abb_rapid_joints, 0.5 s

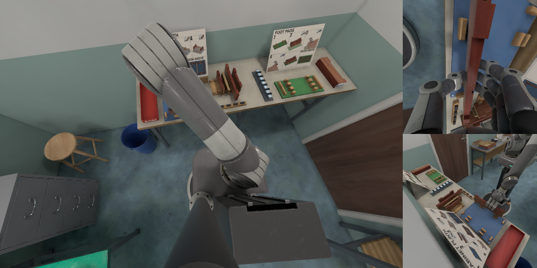R joints -55 43 -23 124 73 -2 -47, 527 220 100, 40 -6 -91, 89 25 38, 12, tips 0 -17 173, 30 19 177, 0 18 177, -30 17 177. Torso joints 880. Base. Camera -2 152 904, 37 -2 -93, -6 -100 0
MoveAbsJ [-55.1,42.7,-23.5,123.8,73.3,-2.4,-46.7], vmax, fine, tool0;
g_MoveTo 12.1;
Set_thumb [0.0,-17.1,173.4];
Set_index [30.3,19.0,177.0];
Set_middle [0.0,18.3,176.9];
Set_ring [-30.3,16.9,176.9];
Set_torso [880.0];
Set_base [0.0,0.0,0.0];

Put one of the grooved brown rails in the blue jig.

MoveAbsJ [-74.9,55.2,-49.5,115.3,55.6,31.0,-35.3], vmax, fine, tool0;
g_MoveTo 0.0;
Set_thumb [0.0,1.2,165.5];
Set_index [30.3,7.7,173.5];
Set_middle [0.0,7.2,172.9];
Set_ring [-30.3,5.9,173.0];
Set_base [-0.2,0.0,0.0];
